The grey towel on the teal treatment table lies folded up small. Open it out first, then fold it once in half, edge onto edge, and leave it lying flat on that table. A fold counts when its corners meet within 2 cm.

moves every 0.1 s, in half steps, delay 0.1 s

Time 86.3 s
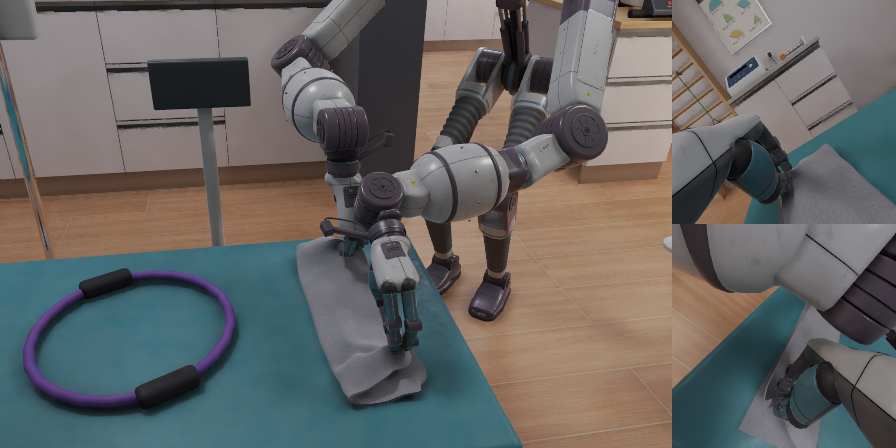C529 R510655509489589544520545413000t522543654i533562655m506559654e480590617 L527654433510589456480545587000t523451651i529430655m506432654e621604529

R512530503 L517532507
R506520504 L510520502
R501506502500500500500
L500500500
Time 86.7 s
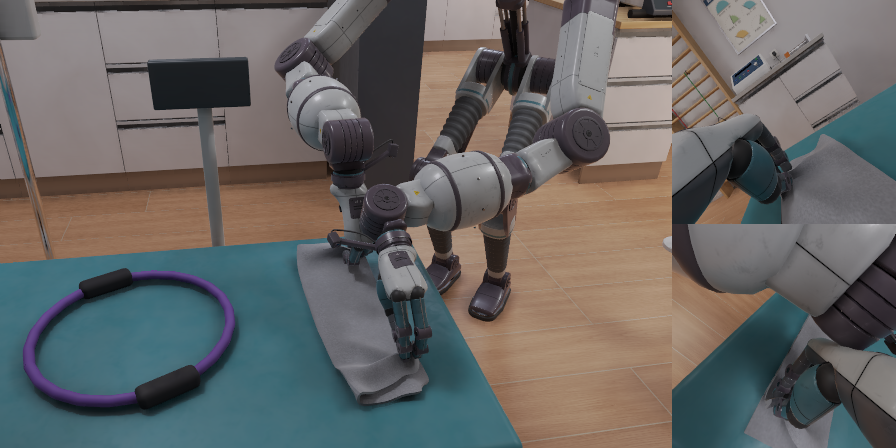C529 R512660509488588545521547414000t522543654i533562655m506559654e483592616 L531659434511588454479547586000t523451651i529430655m506432654e623606531

R500500500
hold
Rt501521493i496487495m500496498 Lt501487495i500513495m500503498
Rt500505497i497503500m499512501 Lt500503500i501498499m500490500
Rt499482500i498527502m500530502 Lt499525502i501477501m500480501
Rt500471500i499542501m500544502 Lt499536502i501468500m500466501
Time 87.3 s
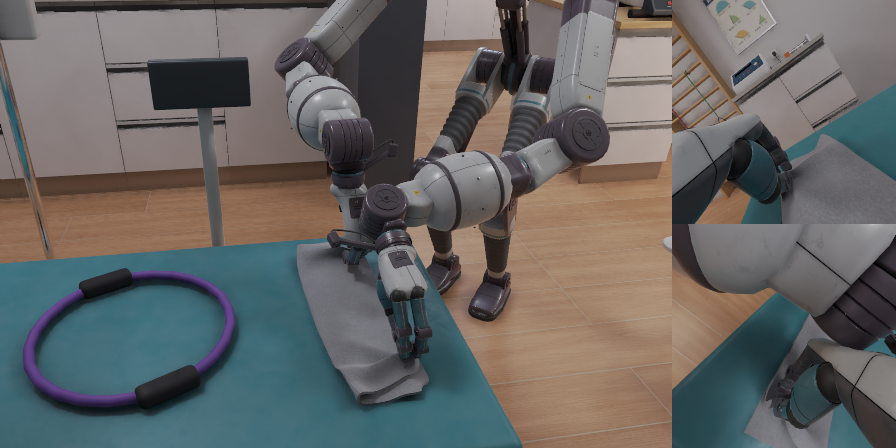C529 R512660509488588545521547414000t521542654i532562655m505562654e483592616 L531659434511588454479547586001t523451651i529429655m506431654e623606531

Rt500470500i499534499m501531500 Lt499531501i500473500
Rt500484499i499522497m500516498 Lt500520499i500487499
Rt500495499i499515497m500510499 Lt500515500
Ri499513498m500508500 Lt500513500
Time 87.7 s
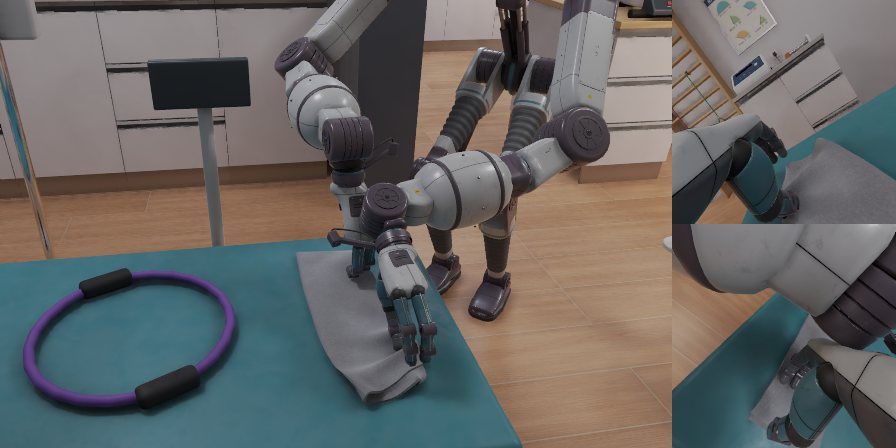C529 R512659510488588545521547414064t521513653i530597655m506599654e483592616 L531658434511588454479547586063t522481653i530398655m506398655e623606531

Ri499511499m501507500 Lt500513500
Ri500510499m501507500
Ri500509500 Lt500512500
Rm500505501
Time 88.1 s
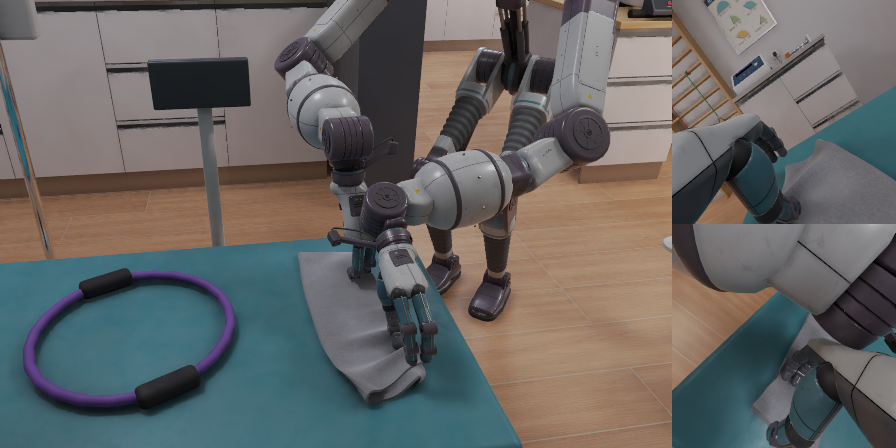C529 R512659510488589545521546414071t521512653i529604653m506604653e482592616 L531658434511588454479547586069t521486653i530397655m506397655e623606531

Ri500507501
R500506500i500507501 L500508500
R499504503m500504501 L501506497
R498502505i501506501m500503502 L500504496t500510500
R498500505 L501500493
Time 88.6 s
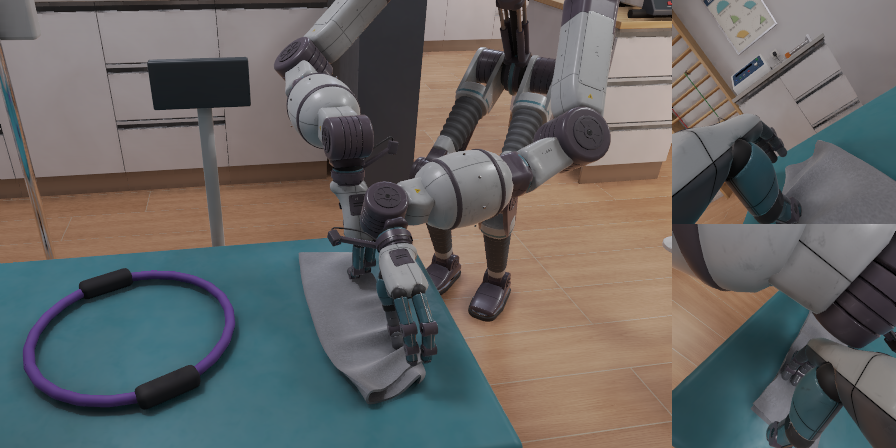C529 R512659510488589545521546414073t521512653i529605654m506606654e482592616 L531657433511588455479547586071t522488653i530397655m506397655e623606531

R497496508m500500501 L501498493
R499492507i500502500m500499500 L502492495t500506499
R499484507i500499500m500497500 L502484495t500503499
R500480504499500498500i500497500 L501480497503500501500t500501500
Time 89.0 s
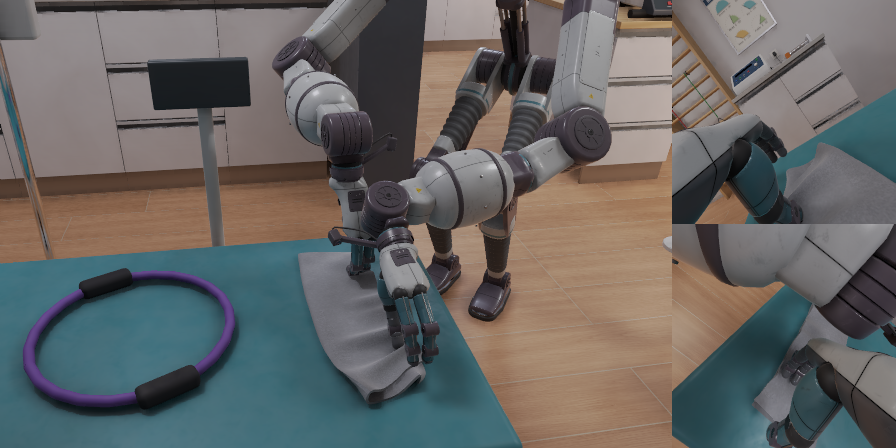C529 R512657511488589545521546414076t521512653i530610655m506607655e481592618 L531656432511588455479547586077t521494653i530397655m506397655e624606530

R498484501490502498500i500495500m500497499e486496518 L502484499510500502500t500496500
R499492498480502496500i500496500 L504492503520502504500t500493501
R498496496473502495500i500497500 L502494504527504505500t500493500
R501496497470504493500 L503496505532504507500
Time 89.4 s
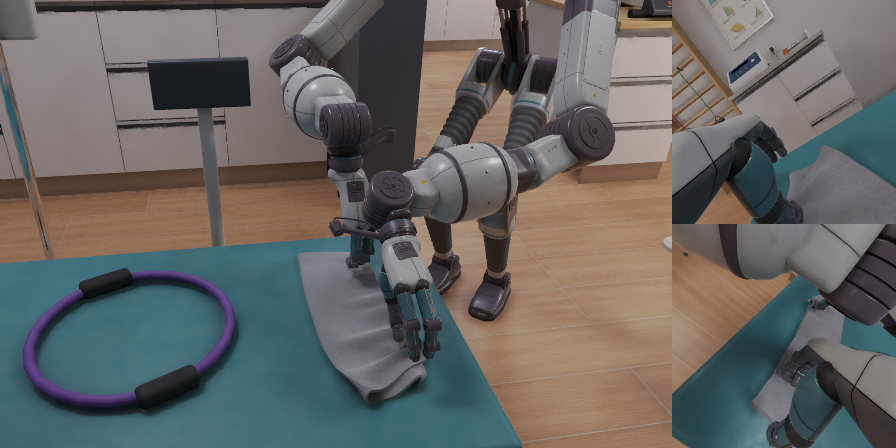C529 R511654511490592538521540411072t521512653i530605655m506604655e478591622 L531653432510592461479540589075t521492653i530397655m506397655e625605529

R499494498467504492500 L503494505533502508500t500498500e506488484
R499498498467504492500 L504494507532502507500
R498498496468504493500 L503494505534504506500
R498496496466504494500 L501494506535504507500
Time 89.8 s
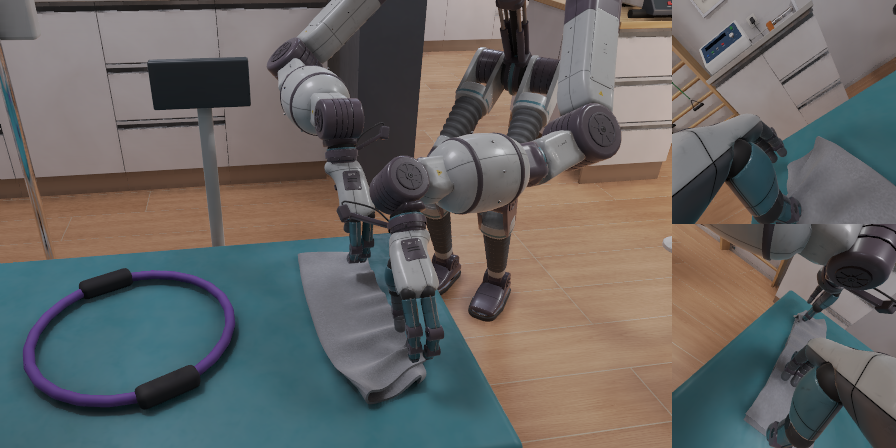C529 R512653509496599516520517403071t521512653i530604655m506603654e476596635 L532652434504599484480517596071t522488653i530397655m506397655e626603526

R499496498465502493500 L502494504533504508500
R500498500468502493500 L503496505530504507500
R499500498473502495500 L503496505527502505500
R502502499480502496500 L502498504520502504500
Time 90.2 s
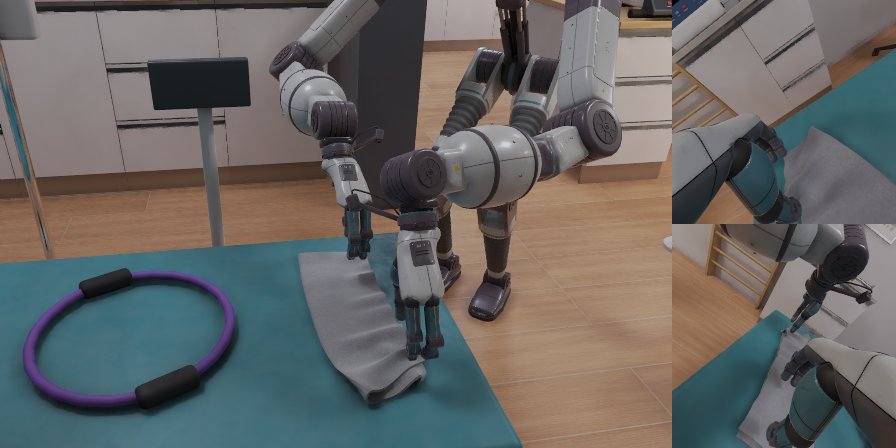C529 R512652508501600492518492402071t521512653i530604655m506603654e476601648 L532652437499600508483492598071t522488653i530397655m506397655e625600524

R500502500
hold
hold
hold
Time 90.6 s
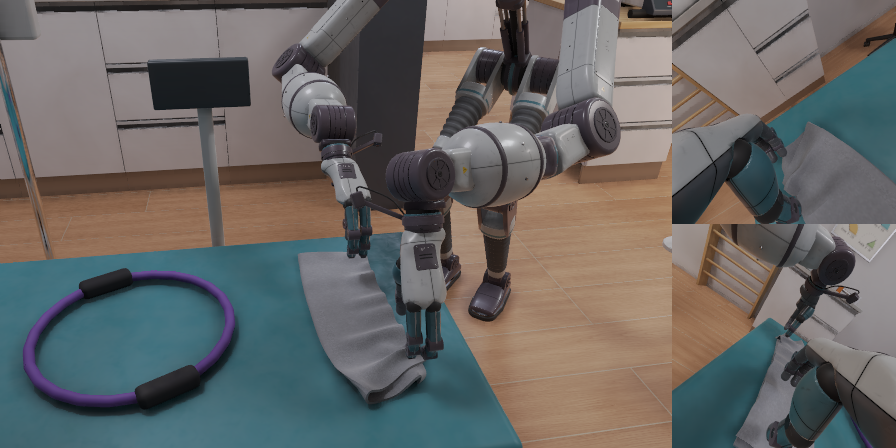C529 R512652507502599483517483403071t521512653i530604655m506603654e477603652 L532651437497599517484483597071t522488653i530397655m506397655e624599523

hold
R502506499 L496504500500490500500
R505510496 L490508503500478500500
R506514495 L487510504500472500500
R507514496 L488512503500472500500
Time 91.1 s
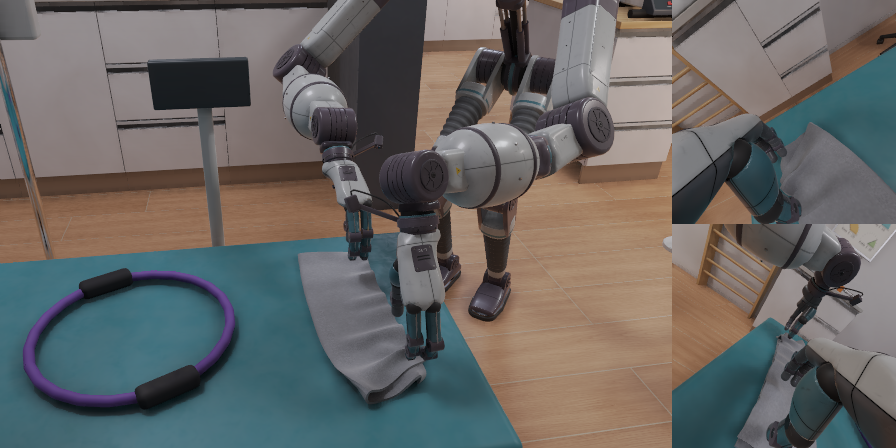C529 R512653506502599483517483403071t521512653i530604655m506603654e478604652 L531652438495599517474483595071t522488653i530397655m506397655e621599524

R508514498 L488512503499472498500
R509514496 L487512504499470498500
R507512496 L488510503499470498500
R505512497 L490512503499474498500
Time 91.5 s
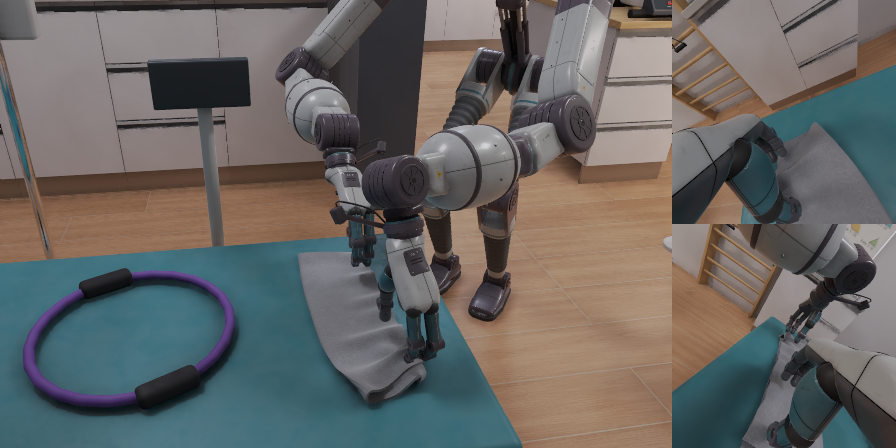C529 R514657506502599483517483403071t521512653i530604655m506603654e480605651 L528655438492598515453482587071t522488653i530397655m506397655e613598526

R504516498 L491516504500484500500
R504520498 L490520507500492500500
R502522499e502500499 L494524505e492496502
R500520500 L495524503
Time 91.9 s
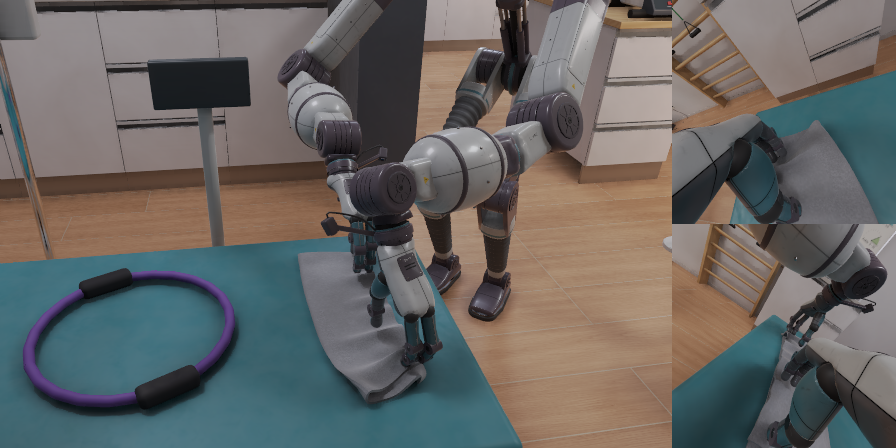C529 R515660505502599483517483403071t521512653i530604655m506603654e481606650 L526659439490598514444482581071t522488653i530397655m506397655e607597527

R497512499 L499514494500504500500
L503506488500508500500
L505504482500510500500
Rt500501501 L506504481500510500500
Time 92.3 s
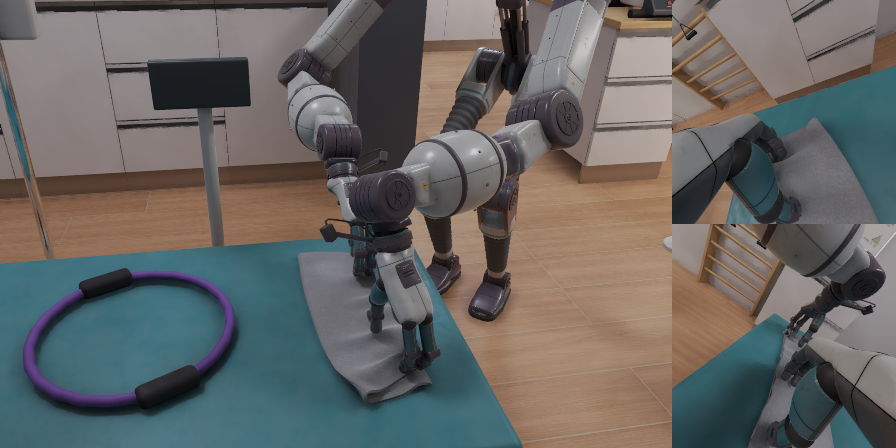C529 R515662505502599484517484403071t522512653i530604655m506603654e481606650 L526661438491599515447483583070t522488653i530398654m506398654e606596527

R498506501 L507504479500510500500i500498500
L507504479501510502500
L506502481501508502500i500497500m500498500
Rt499500500 L506504481501508502500
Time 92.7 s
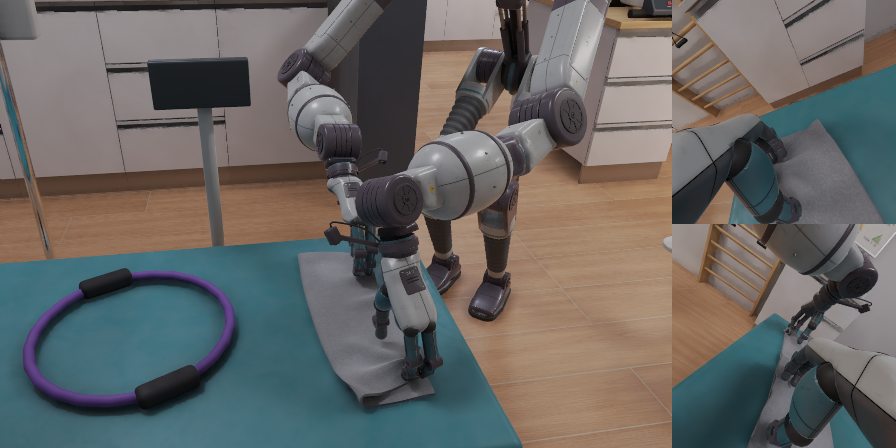C529 R515662505502599484517484403070t522513654i530604655m506603654e481606650 L527661434492599515453483587069t522488653i530398654m506398654e607594525

L506504481500510500500m500497500
L508504480500510500500m500497501
L506504481500508500500i501497500
Rt499499499 L506502479501508502500
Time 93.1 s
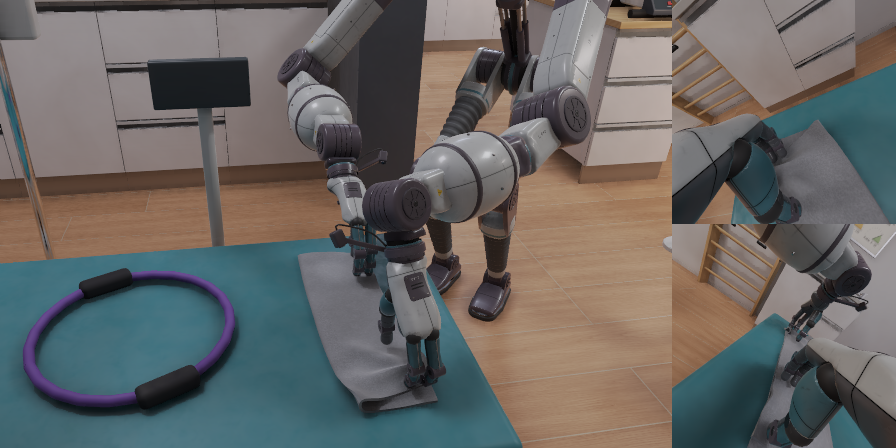C529 R515662505502599484517484403070t522513654i530604655m506603654e481606650 L529661430493599516459483590070t522488653i530398654m506397654e608593523

R498508501 L506502479501510502500i501496501
L507504479500510500500
L506504479500510500500i500497500
L506504481500508500500
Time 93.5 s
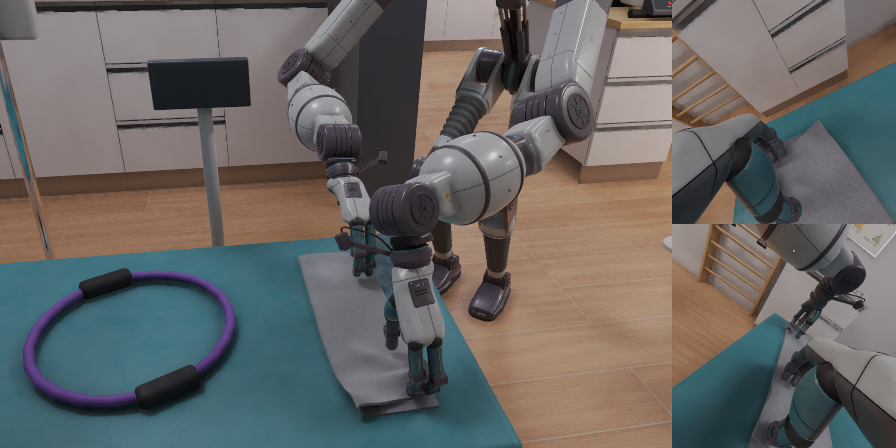C529 R515662506502599484517484403070t522513653i530604655m506603654e481606650 L530661426494599516465483592071t522488653i530397655m506397655e608591522

L508504480501508502500m500497500
L508504480501510502500
R499506503t499498501 L506504479500510500500
L506502479500510500500
